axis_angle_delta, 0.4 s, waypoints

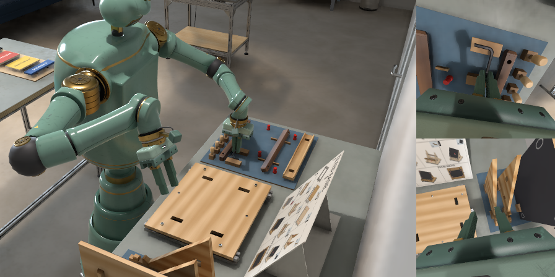R 391 -394 287, 40 -23 -88, -14 -97 19, 40. L 431 173 34, 0 -1 -100, -99 11 0, 5. Base. Camera 753 -1193 1037, -25 79 -56, 95 32 2

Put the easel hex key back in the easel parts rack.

right position: 0.0 0.0 0.0
left position: -0.1 -0.1 -0.4; rotation: 0.92 -0.39 -0.02 0.2; gripper: 0.5
base: 0.0 0.0 0.0
